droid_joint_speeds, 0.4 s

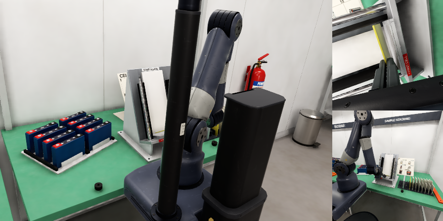R joints 72 34 137 103 53 -79, 308 -197 157, 83 -2 -56, -56 1 -83, 2. Torso joints 506. Base. Camera -506 548 704, 71 -58 -40, -60 -80 8

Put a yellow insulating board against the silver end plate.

[-0.24, 0.23, -0.07, 0.38, 0.01, -0.20, 1.00, 0.000, 0.000, 0.000, 0.000]
